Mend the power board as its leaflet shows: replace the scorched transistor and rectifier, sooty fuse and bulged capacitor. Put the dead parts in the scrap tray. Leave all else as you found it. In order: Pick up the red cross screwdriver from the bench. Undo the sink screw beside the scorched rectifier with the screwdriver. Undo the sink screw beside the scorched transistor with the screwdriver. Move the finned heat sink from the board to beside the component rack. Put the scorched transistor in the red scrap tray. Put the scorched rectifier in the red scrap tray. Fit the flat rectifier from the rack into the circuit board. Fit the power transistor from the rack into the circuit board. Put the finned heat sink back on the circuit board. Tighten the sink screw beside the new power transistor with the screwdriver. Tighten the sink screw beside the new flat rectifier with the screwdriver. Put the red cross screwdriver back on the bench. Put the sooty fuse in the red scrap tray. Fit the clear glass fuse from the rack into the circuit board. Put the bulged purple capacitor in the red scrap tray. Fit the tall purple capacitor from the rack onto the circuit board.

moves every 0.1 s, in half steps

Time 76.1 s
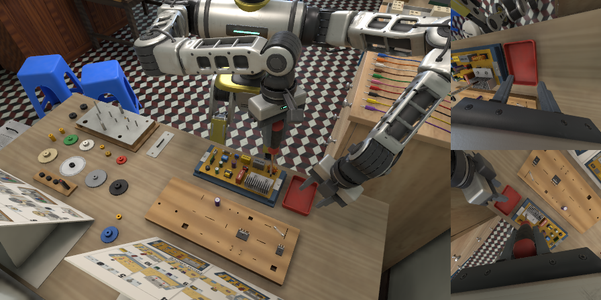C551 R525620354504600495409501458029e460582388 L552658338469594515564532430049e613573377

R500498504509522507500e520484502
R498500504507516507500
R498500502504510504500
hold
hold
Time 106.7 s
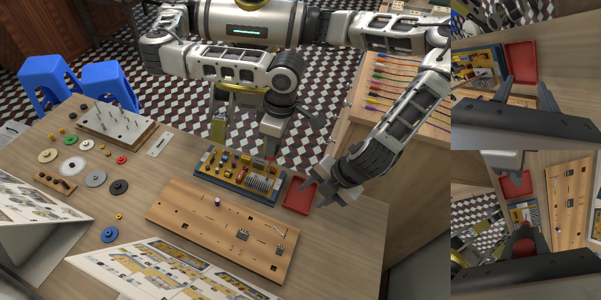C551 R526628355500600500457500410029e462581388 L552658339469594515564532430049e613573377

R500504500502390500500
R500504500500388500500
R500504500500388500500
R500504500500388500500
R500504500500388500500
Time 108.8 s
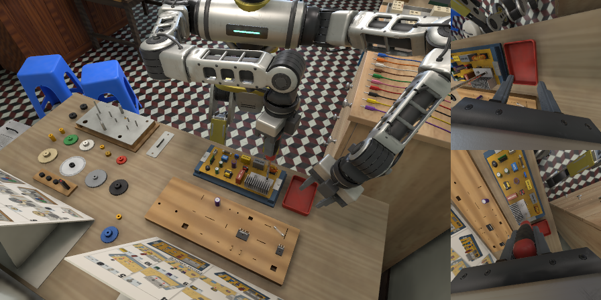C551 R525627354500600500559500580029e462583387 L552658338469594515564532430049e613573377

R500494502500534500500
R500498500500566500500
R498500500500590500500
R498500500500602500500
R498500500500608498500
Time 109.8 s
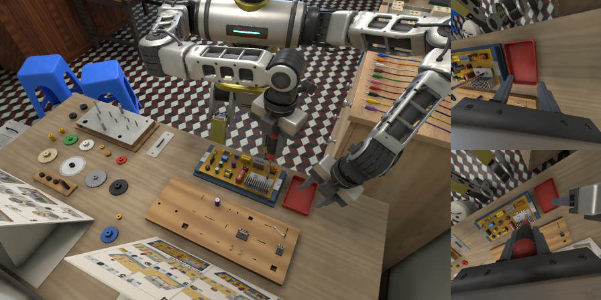C551 R525627355500600500568500427029e462582388 L552658338469594515564532430049e613573377

R500500502500610500500
R500500500500610500500
R500500500500610500500
R500500500500610500500
R502500500500608500500
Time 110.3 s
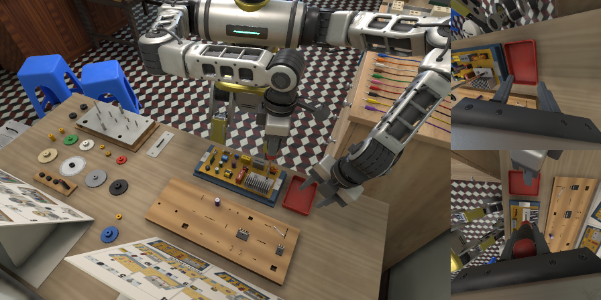C551 R525627355500600500473500404029e462581388 L552658338469594515564532430049e613573377

R502498500500608500500
R502498500500610500500
R500500500500610500500
R500500500500610500500
R500500500500610500500
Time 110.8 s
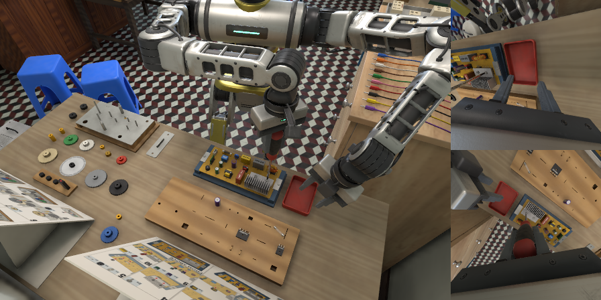C551 R526627355500600500404500473029e462579388 L552658338469594515564532430049e613573377

R500500500500610500500
R500500498500608500500
R500498498500598500500
R500500500500582500500
R500504500500548500500
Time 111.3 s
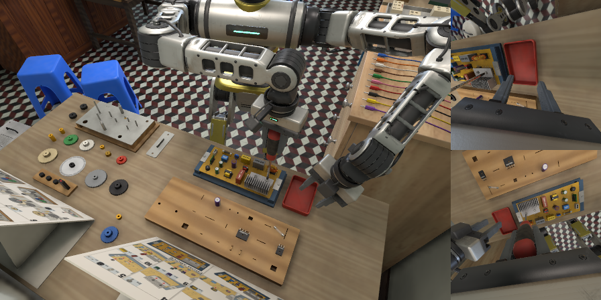C551 R526627354500600500418500557029e462577388 L552658338469594515564532430049e613573377

R500506500
R500508500500502500500
R500506500
R500504500500500500500
hold
hold
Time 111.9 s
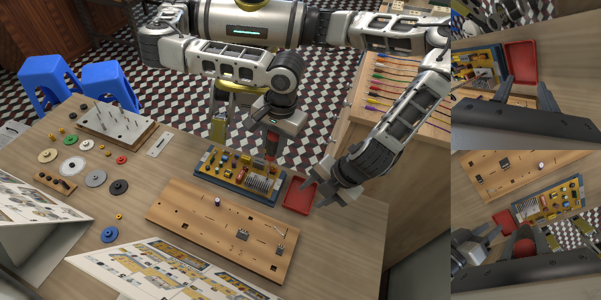C551 R526628354500600500419500559029e462577388 L552658338469594515564532430049e613573377

R502504500500466500500
R502504500500430500500
R500504500500406500500
R500504500500394500500
R500504500500390500500
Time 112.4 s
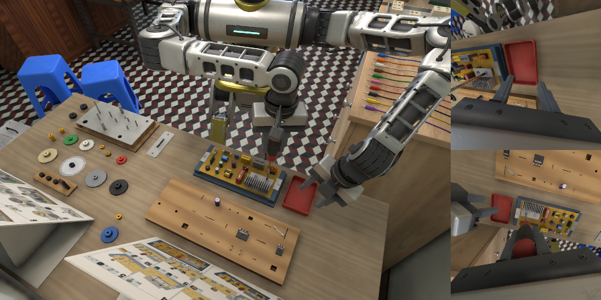C551 R526628355500600500401500490029e462579388 L552658339469594515564532430049e613573377

R500504500500390500500
R500504500500388500500
R500504500500388498500
R500504500500388498500
R500506500500388500500
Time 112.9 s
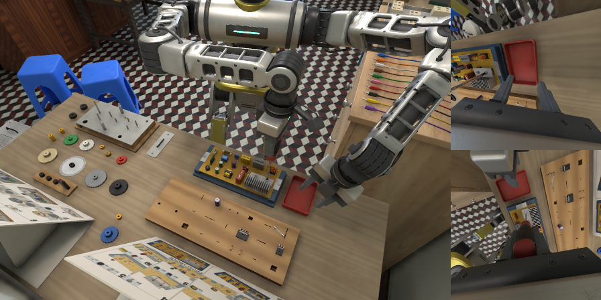C551 R525628355500600500457500410029e462580388 L552658339469594515564532430049e613573377

R500506500500388500500
R500506500502388500500
R498506500502390500500
R500506502502390500500
R500504500502388498500
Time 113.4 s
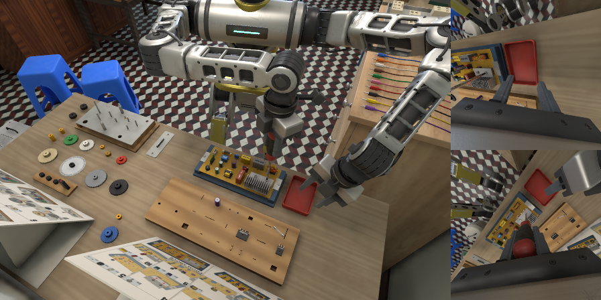C551 R525628355500600500554500416029e462582388 L552658339469594515564532430049e613573377

R500504500502388500500
R500504500502388500500
R500504500500388500500
R500506500502388500500
R500506500502388500500
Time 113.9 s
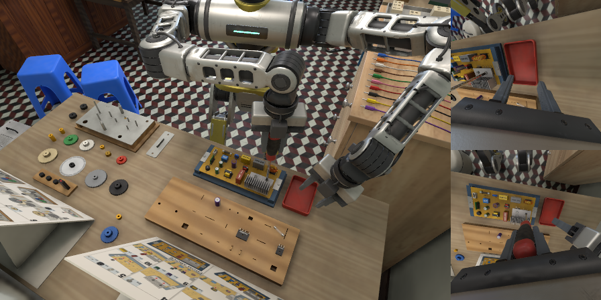C551 R525628354500600500600500493029e462583387 L552658339469594515564532430049e613573377

R500506500502388500500
R500506500502390500500
R500506500502400500500
R500504500500416500500
R500504502500450500500
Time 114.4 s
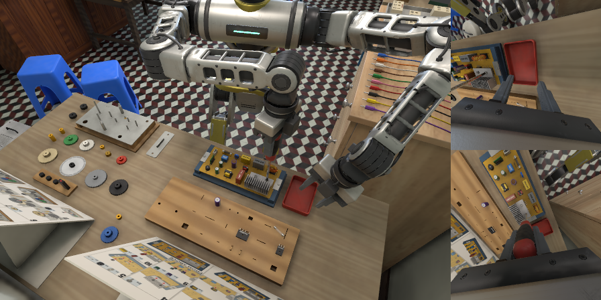C551 R525628354500600499562501579029e462584387 L552658339469594515564532430049e613573377

hold
R500506500502496500500
hold
hold
R500502500
R500498500
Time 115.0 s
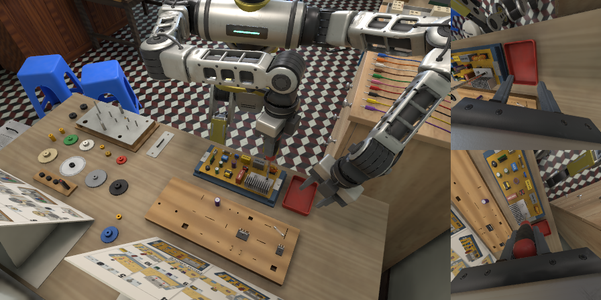C551 R526628354500600500559500580029e462584387 L552658338469594515564532430049e613573377

R500494502
R500492502500504500500
R498494500500534500500
R498498498500566500500
R500500500500590500500
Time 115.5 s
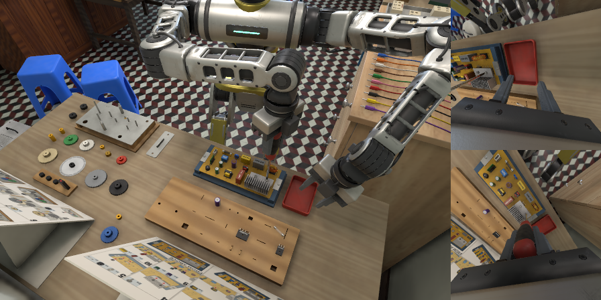C551 R525627354500600500582500557029e462583387 L552658338469594515564532430049e613573377

R500498502500604500500
R500498500500608500500
R500500500500608500500
R500500500500610500500
R500500502500610500500
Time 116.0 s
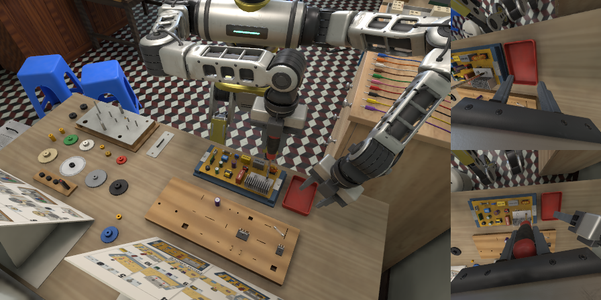C551 R525627355499600500595501470029e462582388 L552658338469594515564532430049e613573377

R500498502498610500500
R500498500498608500500
R500500500500608498500e498502500
R500502502500610498500
R502500502500610500500
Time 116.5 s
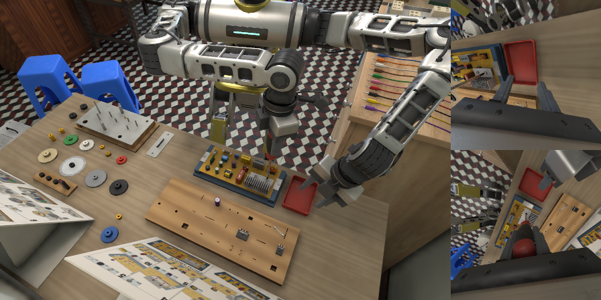C551 R525627355500600500513500401029e462581388 L552658338469594515564532430049e613573377

R502498500500610500500
R502500500500610500500
R500500500500610500500
R500500500500608500500
R500500500500608500500
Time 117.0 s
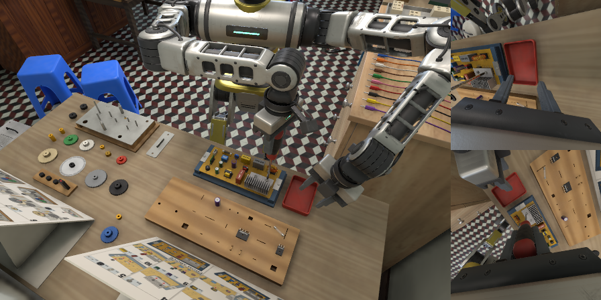C551 R526627355500600500423500437029e462579388 L552658338469594515564532430049e613573377

R500500500500610500500
R500500500500610500500
R502500498500610500500
R500500498500608500500
R500500500500598500500e500498498
